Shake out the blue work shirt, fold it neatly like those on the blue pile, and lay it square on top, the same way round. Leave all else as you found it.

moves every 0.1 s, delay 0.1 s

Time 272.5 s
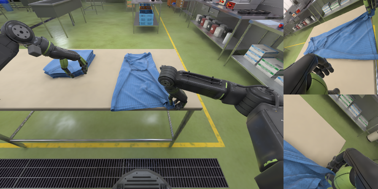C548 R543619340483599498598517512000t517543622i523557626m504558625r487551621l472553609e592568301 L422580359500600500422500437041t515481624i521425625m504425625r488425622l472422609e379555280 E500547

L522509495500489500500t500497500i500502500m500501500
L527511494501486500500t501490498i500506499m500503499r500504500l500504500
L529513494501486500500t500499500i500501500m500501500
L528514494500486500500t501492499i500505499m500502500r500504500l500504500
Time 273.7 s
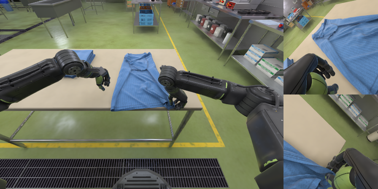C548 R543619340483599498598517512000t517543622i523557626m504558625r487551621l472553609e592568301 L453598353500600500472500404019t515470624i521436625m504435625r488436622l472434609e384560286 E500547

L526512493500485500500t500497500i500503500m500504500
L526512492500485500500t500494498i500503499m500502499r500503500l500503500
L525512492500485500500t500499501i500502501m500503501
L525512492500485500500t500498500i500501500m500500501r500503500l501503500
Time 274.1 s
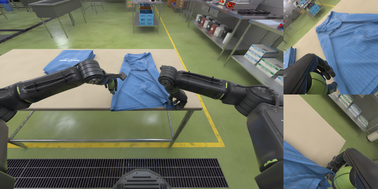C548 R543619340483599498598517512000t517543622i523557626m504558625r487551621l472553609e592568301 L464604350500600500495500400010t515465624i521440625m504439625r488440622l472438609e393563294 E500547

L521513493501485500500t501490496i500506498m500502499
L516516495500486500500t500499500i500502500m500501500r500502500l500502500
L509521497500489500500t501494498i500504499m500503499l500501500e516510508
L504524498500493500500t499504503i500500502m500503501r500501500
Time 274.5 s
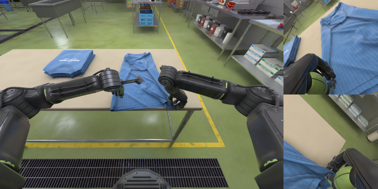C548 R543619340483598498598517512000t517543622i523557626m504558625r487551621l472553609e592568301 L473610347500600500517500401001t516458622i521444624m504440624r488442622l473441609e404568301 E500547

R500499499 L500524498500496500500t500498500i500502500m500501500
L500521499t501488495i500507497m500504498
L500512499t500502501i500499500m500502500
Li500498501m500501501
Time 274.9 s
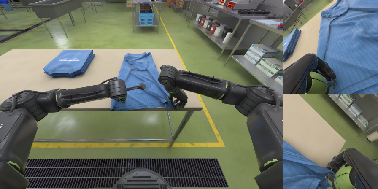C548 R543619340483598498598517512000t517543622i523557626m504558625r487551621l472553609e592568301 L474621347500600500525500403000t516457622i521446624m504443624r488443622l473441609e407573301 E500547

hold
hold
L496499499
L491499499
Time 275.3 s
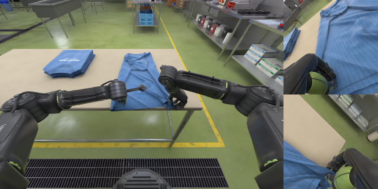C548 R543619340483598498598517512000t517543622i523557626m504558625r487551621l472553609e592568301 L474622347500600500524500403002t515462624i521444625m504444625r488443622l473441609e406573301 E500547

L485499498500499500500
L481499498500498500500
L480499498500498500500
L480499498500498500500e486495491
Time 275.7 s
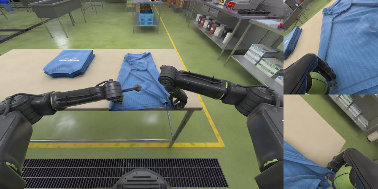C548 R543619340483598498598517512000t517543622i523557626m504558625r487551621l472553609e592568301 L468622347500600500526500403003t515462624i521444625m504444625r488443622l473441609e402573298 E500547

L480499498500498500500
L480498498500498500500
L480499498500498500500
L480499498500498500500
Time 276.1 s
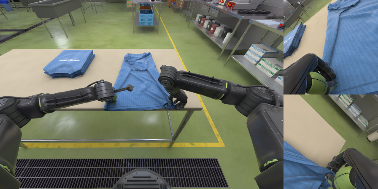C548 R543619340483598498598517512000t517543622i523557626m504558625r487551621l472553609e592568301 L459622346500600500529500404003t515462624i521444625m504444625r488443622l473441609e395572294 E500547

L480499498500498500500
L479499498500498500500
L479499498500498500500
L480499498500498500500
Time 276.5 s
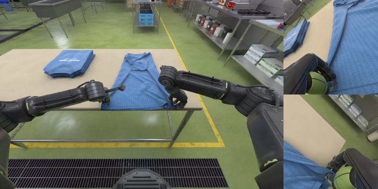C548 R543619340483598498598517512000t517543622i523557626m504558625r487551621l472553609e592568301 L450622346500600500531500405003t515462624i521444625m504444625r488443622l473441609e389571289 E500547

L481499498500498500500
L482499499500498500500e490494490
L485499499500498501500
L489499499
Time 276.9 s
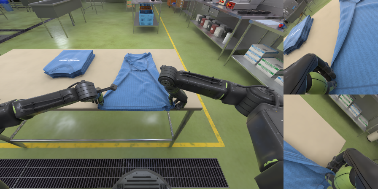C548 R543619340483598498598517512000t517543622i523557626m504558625r487551621l472553609e592568301 L442622346500600500534500406003t515462624i521444625m504444625r488443622l473441609e384569284 E500547

L494499499
L498499499
hold
hold
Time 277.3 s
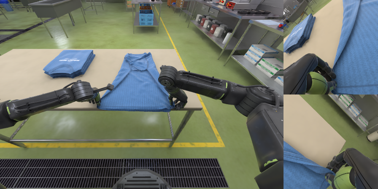C548 R543619340483599498598517512000t517543622i523557626m504558625r487551621l472553609e592568301 L438622346499600500535500406003t515462624i521444625m504444625r488443622l473441609e382568282 E500547

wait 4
L500495499500496500500t500502500i500498500m500499500r500499500l500499500
L499490499500493500500t500505500i500495500m500495500r500495500l500495500
L498486499500490500500
L498484499501487500500t500505500i500495500m500495500r500495500l500495500
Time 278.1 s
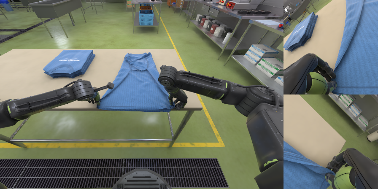C548 R543619340483599498598517512000t517543622i523557626m504558625r487551621l472553609e592568301 L438620346499600500540500408006t515464624i521443625m504443625r488442622l473440609e383568283 E500547

L499486499501485500500t500504500i500496500m500496500r500497500l500497500
L500489499500485500500t500505500i500495500m500495500r500495500l500495500
L500491500499485500500t500504500
L500493500500485500500t500505500i500495500m500496500r500495500l500495500
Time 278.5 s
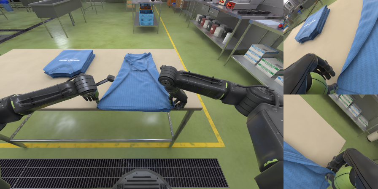C548 R543619340483599498598517512000t517543622i523557626m504558625r487551621l472553609e592568301 L437615346500600500559500419018t515469624i521437625m504436625r488436622l472434609e386568287 E500547

L501494500500485500500i500497500m500497500e511498512
L501494500500486500500t500505500i500496500m500496500r500496500l500496500e512498512
L501494501500486500500e512496512
L502495501500485500500t500505500i500496500m500496500r500496500l500496500e511492512
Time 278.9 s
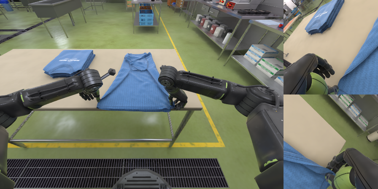C548 R543619340483599498598517512000t517543622i523557626m504558625r487551621l472553609e592568301 L437612346500600500576500434027t515474624i521432625m504432625r488431622l472429609e390567291 E500547

L502495501500485501500m500497500e510487512
L502496501500486501500t500505500i500495500m500495500r500495500l500495500e510488511
L502496501500486500500t500503500e512490511
L503497501500486500500t500503500i500496500m500497500r500497500l500497500e511490510
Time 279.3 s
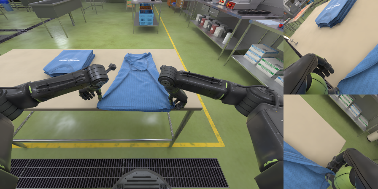C548 R543619340483599498598517512000t517543622i523557626m504558625r487551621l472553609e592568301 L438611347500600500588500453037t515479624i521427625m504427625r488427622l472425609e395563296 E500547

L503498501500488500500i500498500m500498500l500498500
L502498501500492500500r500499500e506495505
L501499500500496500500
hold
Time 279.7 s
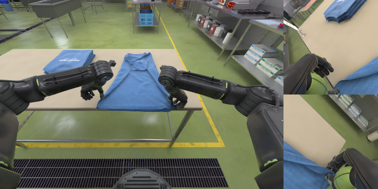C548 R543619340483598498598517512000t517543622i523557626m504558625r487551621l472553609e592568301 L439610348500600500595500469043t515482624i521424625m504424625r488424622l472421609e399560300 E500547

hold
hold
hold
L500503498i500501500m500501500r500501500l500501500e500499500
L500508497t500499500r500502500l500502500e501497501
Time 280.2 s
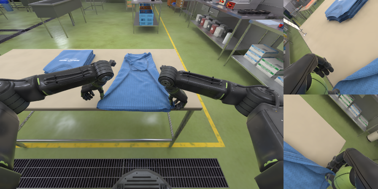C548 R543619340483598498598517512000t517543622i523557626m504558625r487551621l472553609e592568301 L439610348500600500596500470043t515482624i521424625m504424625r488423622l472421609e400559300 E500547

L499513497t501494500i500503500m500502500e501496501
L498516497t500497500i500503500m500503500r500503500l500503500e500498500
L498517497t501493499i500504499e501496501
L499518496t500499500i500502500m500503500r500502500l500503500e501496501
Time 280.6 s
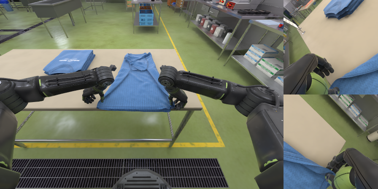C548 R543619340483598498598517512000t517543622i523557626m504558625r487551621l472553609e592568301 L438617347500600500596500470037t515478624i521427625m504426625r488426622l472424609e399558300 E500547

L499514496t500497500i500502500m500501500e500500500
L500509497t500502501i500499501r500501500
L500505498i500500501
Li501500500
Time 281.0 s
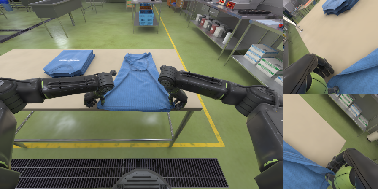C548 R543619340483598498598517512000t517543622i523557626m504558625r487551621l472553609e592568301 L438622346500600500596500471033t515476624i521428626m504428625r488428622l472426609e399558300 E500547

Lt499503500i500501500m500501500
hold
Lt499501500i500502500r500501500l500501500
Lm500502500r500502500
Li500503500r500501500l500501500
Lt500498500r500507500l500507500
Lt501492499i499505499m500502499
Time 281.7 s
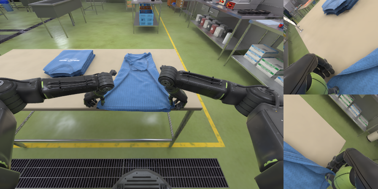C548 R543619340483598498598517512000t517543622i523557626m504558625r487551621l472553609e592568301 L438623346500600500596500471031t515476624i521431626m504430625r488429622l472427609e399558300 E500547

Lt500497500i500503500m500501500r500507500l501507500
Lt501491498i500506498m500504499
Lt500499500i500502500m500501500
Lt501492499i500504499m500502500r500501500l500501500
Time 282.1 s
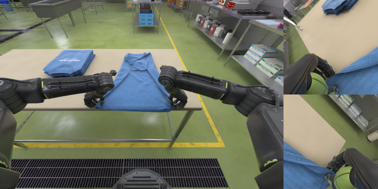C547 R543619340483598498598517512000t517543622i523557626m504558625r487551621l472553609e592568301 L438623346500600500596500471022t515471624i521435625m504432625r488437622l473435609e399558300 E500547

Lt500501500i500499500m500500501r500501500
Lt500493498i500504499m500503499r500502500l500502500
Lt501488496i500507498m500505498r500502500l500502500
Lt501490498i500506499m500504499
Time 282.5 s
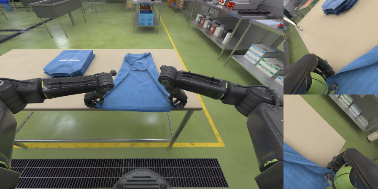C548 R543619340483598498598517512000t517543622i523557626m504558625r487551621l472553609e592568301 L438623346500600500596500471016t516467623i521438624m504434625r488438622l473436609e399558300 E500547

Lt501489497i500506499m500504500r500501500l500501500
Lt500494498r500502500l500502500
Lt500492497i499506498m500504499r500503500l500503500
Lt500494498i499505498r500503500l500503500
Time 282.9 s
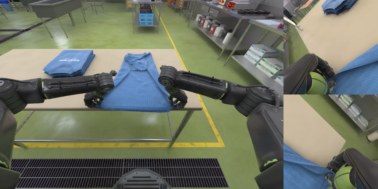C548 R543619340483598498598517512000t517543622i523557626m504558625r487551621l472553609e592568301 L438623346500600500596500471001t516457621i521443624m504439624r488440622l473438609e399558300 E500547

Lt501493497i499507498
Lt501493498m500502500r500502500l500502500
Lt502487495i500510497m500503500
Lt502486494i500511496m500504499
Lt503481491i500514494m500505498r500502500l500502500
Lt502482492i499514495
Lt502481490i499515494m501505498
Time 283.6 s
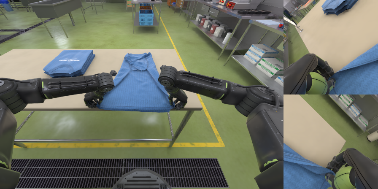C548 R543619340483598498598517512000t517543622i523557626m504558625r487551621l472553609e592568301 L438623346500600500596500470000t516455621i522443624m504444623r488445622l472443609e399558300 E500547

Lt503480490i498516494r500501500l500501500
Lt503480490i498517493m501505498r500502500l500501500
hold
Lt503480490m500506498l500501500
Li499518493l500501500
hold
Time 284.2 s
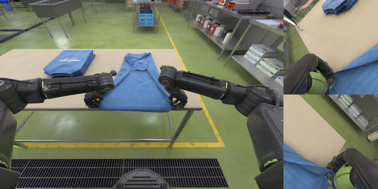C548 R543619340483598498598517512000t517543622i523557626m504558625r487551621l472553609e592568301 L438623346500600500596500470000t515454621i520443625m504444623r488448622l472445609e399558300 E500547

Lm500506498r500501500l500501500
Lt504479489i501519492
hold
Lt504478489m501506498l500501500
Lr500501500
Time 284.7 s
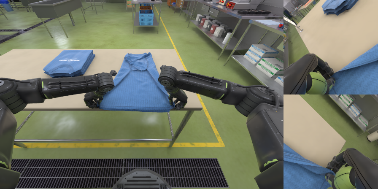C548 R543619340483598498598517512000t517543622i523557626m504558625r487551621l472553609e592568301 L438623346500600500596500471000t516454621i522443626m504445624r488449622l472446609e399558300 E500547

hold
Li497519492m500506497
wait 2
R498496499 L500499499500500499500t503478489m501506497l500501500
R496492499e497493503 L501498498499499498500
R493487499500501501500e497487504 L501497498499499496500i499520492
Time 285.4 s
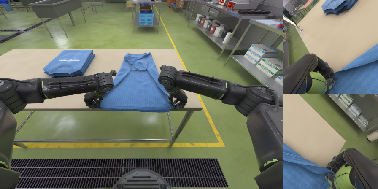C548 R543619340483598498598517512000t517543622i523557626m504558625r487551621l472553609e592568301 L438623346500600500596500470000t515453621i521443626m504446624r488449622l472447609e399558300 E500547

R490483498500502502500e495486505 L502495498499499494500m501507497r500501500
R487484498500502502500e492486506 L502495498498498494500
R485486498e490482507 L502495498498498494500t503478488l501501500
R484489499500502501500e486482508 L501496498499498493500t503477488r500501500
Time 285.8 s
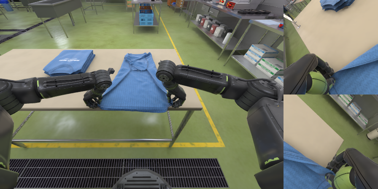C548 R538613340481598498598519510000t517543622i523557626m504558625r487551621l472553609e589562303 L439621345508600497596492473000t516453622i522443626m504446625r488450622l472448609e398558299 E500547

R483491499500502499500e484483508 L501497497499498493500
R481493498500502498500e479484509 L501497497498498493500i498521491m500507497
R479496498500502497500e475485509 L501498497498499492500e498499498
R479497499500501496500e474483508 L500498497498499493500
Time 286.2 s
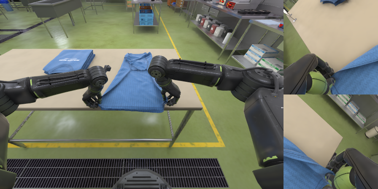C548 R531609339482598499598518507000t517543622i523557626m504558625r487551621l472553609e582554307 L440620344518598495595481476000t515453622i520443626m504446624r488451622l473449609e395557296 E500547

R481499499500501495500e473486507 L499499498499499494500
R482501499501501495500m501491496e472488506 L500499499499499496500
R483506499501500495500e471490505 L501499499499499497500
R485511499501500494500e470493504 L501499499500500498500
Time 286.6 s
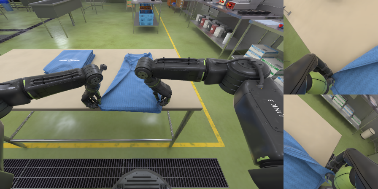C548 R522610339489599499599511505000t517543622i523557626m504558625r487551621l472553609e571548310 L440620344527596493593472478000t514453622i517443626m503447624r488451622l473449609e392557294 E500547

R486514499501500494500e469495503
R488514499500500495500e472498502 L500499499500500499500
R491511499500500497500e479499501
R496507499500500498500e488499500
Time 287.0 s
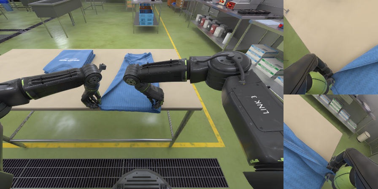C548 R516615340498600500600502505000t517543622i523558626m504558625r487551621l472553609e558545312 L440620344530595493593470478000t514453622i517443626m503447624r488451622l473449609e392558294 E500547

R500503499e495501500
hold
hold
R500498499
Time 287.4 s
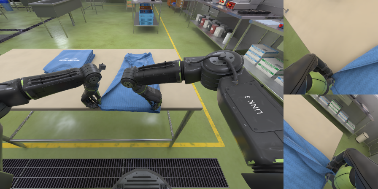C548 R515618340500600500600500505000t517543622i523558626m504558625r487551621l472553609e555545312 L440620344530595493593469479000t514453622i517443626m503447624r488451622l473449609e392557293 E500547

Rt501522490i497484494m500492497l500501500
R500498500500499501500t500509496i498491496m500496498r500504501l500504500
R501498500500498501500t498496501i499499499m500501500r500508501l500507500
R501498500500498501500t499489502i500504499m500505500r500510500l500507500
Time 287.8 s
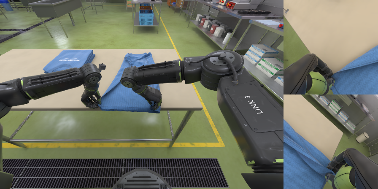C548 R514617340500600499600501506000t516543622i521558626m504557625r487552621l472555609e555545312 L440620344530595493593469479000t514453622i517443626m503447624r488451622l473449609e392557293 E500547

R500498500t499487502i500505500m500506500l500506500
R500498500501499501500t499488501i500507500m500506500r500506500l500507500
R500498500500498501500t500494500r500504500l500506500
R501498500500498501500t500496500i500505500m500504500r500506500l500507500
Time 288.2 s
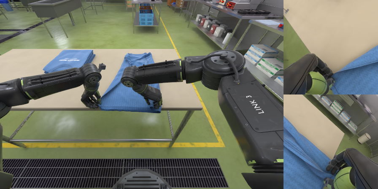C548 R514617340498600500600502508017t515530624i521562625m504563625r487562621l472563609e556544312 L440620344530595493593469479000t514453622i517443626m503447624r488451622l473449609e392557293 E500547

R501497500
R501497500500498501500t500496500i500505500m500505500r500505500l500505500
hold
R500498500500499501500
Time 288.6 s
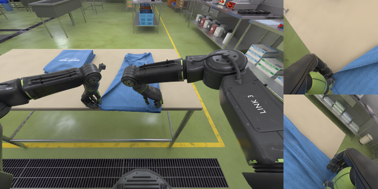C548 R514616341497600500599503511026t515526624i521568625m504567625r487568621l472570609e556544312 L440620344530595493593469479000t514453622i517443626m503447624r488451622l473449609e392557293 E500547

hold
R501499500
hold
hold
R490499500500499502500t500498500i500501500m500501500r500501500l500502500
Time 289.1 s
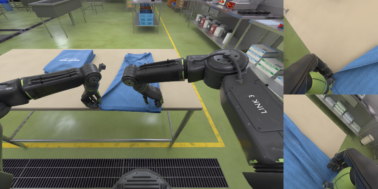C548 R514616341496600499599504512031t515524624i521570625m504570625r487570622l472572609e557544312 L440620344530595493593469479000t514453622i517443626m503447624r488451622l473449609e392557293 E500547

R481497500499497504500t500497500i500503500m500503500r500503500l500503500
R483488500499494505500l500503500
R490479501499491506500t500497500i500503500m500503500r501503500l500503500
R497471502499488505500
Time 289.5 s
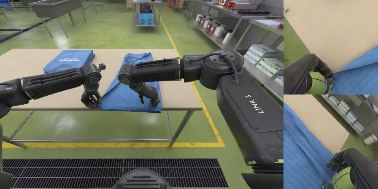C548 R507614341492600498598509517035t515522624i521572625m504572625r487573622l472575609e554543312 L440620344530595493593469479000t514453622i517443626m503447624r488451622l473449609e392557293 E500547

R501468502500486502500
R504474502501486500500r500501500
R507483502501485499500t500499500e511484496
R511488503501485499500e514487496
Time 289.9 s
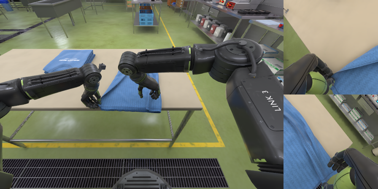C548 R507602343488599496593512536039t515520624i521574625m504574625r488574622l472577609e559536310 L440620344530595493593469479000t514453622i517443626m503447624r488451622l473449609e392557294 E500547

R514489503502485498500
R519490503502485498500
R523490503502485498500m500501500
R526491503502485499500
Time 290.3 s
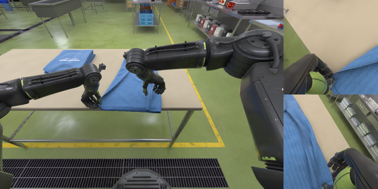C548 R513598344492600496582509557040t515519624i521574625m504574625r488575622l472577609e567531308 L440620344530595493593469479000t514453622i517443626m503447624r488451622l473449609e392558293 E500547

R529492504502485499500
R533493504501485498500
R537494504501486498500i500501500r500501500l500501500e538496484
R541495504502485498500e541498480
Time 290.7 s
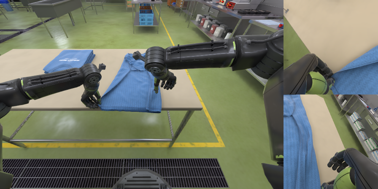C548 R525594346495600497567506574040t515519624i521574625m504575625r488575622l472577609e582529303 L440620344530595493593469479000t514453622i517443626m503447624r488451622l473449609e391558293 E500547

R543496504502485498500e542502477
R546497505502485498500e544506473
R547497505501486499500e543508470
R540498504501488499500e534508473
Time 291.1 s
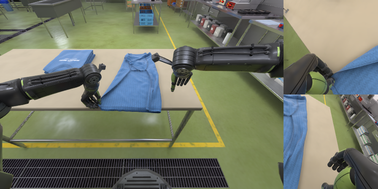C548 R544593349499600499548502588040t515519624i521575625m504575625r488576622l472577609e601530293 L440620344530595493593469479000t514453622i517443626m503447624r488451622l473449609e391558293 E500547

R529498502501492499500
R515499501501496499500
hold
hold
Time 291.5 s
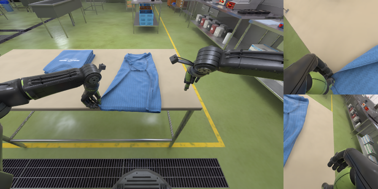C547 R557593350500600500536500593040t515519624i521575625m504575625r488576622l472577609e611533283 L440620344530595493593469479000t514453622i517443626m503447624r488451622l473449609e391558294 E500547

hold
hold
hold
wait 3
L502494498
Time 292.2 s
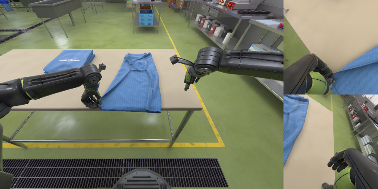C548 R557593350500600500536500593040t515519624i521575625m504575625r488576622l472577609e611533283 L440620344530595493593469479000t514453622i517443626m503447624r488451622l473449609e391558294 E500547

L505489497500499501500
L509484497501499503500
L513482497501499503500
L515482496500498503500
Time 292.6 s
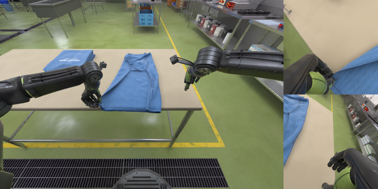C548 R557593350500600500536500593040t515519624i521575625m504575625r488576622l472577609e611533283 L442616343528596494594472479000t514453622i517443626m503447624r488451622l473449609e393556295 E500547

L515483496500498503500e513489511
L516485496501499503500e514482510
L517485497501499504500e518480512
L519486497500498504500e520481512
